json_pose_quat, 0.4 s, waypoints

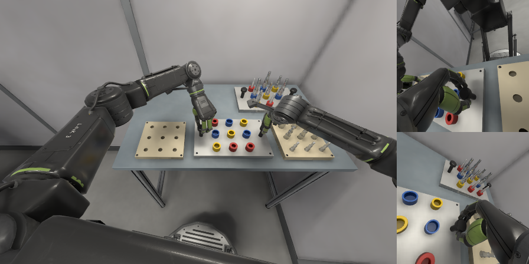R 552 -191 79, 0 1 -100, 97 -24 0, 26, tips 14 26 124, 24 67 125, 6 67 125, -10 42 56, -22 42 51. L 506 75 80, -1 -1 -100, 73 68 -1, 27, tips 16 -25 124, 24 -67 125, 6 -66 125, -10 -41 56, -22 -41 51. Base. Camera 99 13 551, 62 12 -77, 18 -98 0
{"right": {"position": [0.552, -0.191, 0.079], "rotation": [0.003, -0.789, -0.614, -0.002], "gripper": 0.026, "thumb": [0.014, 0.026, 0.124], "index": [0.024, 0.067, 0.125], "middle": [0.006, 0.067, 0.125], "ring": [-0.010, 0.042, 0.056], "little": [-0.022, 0.042, 0.051]}, "left": {"position": [0.506, 0.075, 0.080], "rotation": [0.003, -0.399, -0.917, 0.005], "gripper": 0.027, "thumb": [0.016, -0.025, 0.124], "index": [0.024, -0.067, 0.125], "middle": [0.006, -0.066, 0.125], "ring": [-0.010, -0.041, 0.056], "little": [-0.022, -0.041, 0.051]}, "base": [0.000, 0.000, 0.000]}

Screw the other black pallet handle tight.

{"right": {"rotation": [-0.002, -0.881, -0.473, 0.001], "gripper": 0.012, "thumb": [0.016, 0.042, 0.120], "index": [0.023, 0.058, 0.123], "middle": [0.006, 0.060, 0.122], "ring": [-0.011, 0.042, 0.056], "little": [-0.021, 0.042, 0.051]}, "left": {"position": [0.506, 0.074, 0.081], "rotation": [0.004, -0.512, -0.859, 0.001], "gripper": 0.012, "thumb": [0.017, -0.041, 0.120], "index": [0.022, -0.060, 0.123], "middle": [0.006, -0.058, 0.122], "ring": [-0.010, -0.043, 0.056], "little": [-0.021, -0.041, 0.051]}}
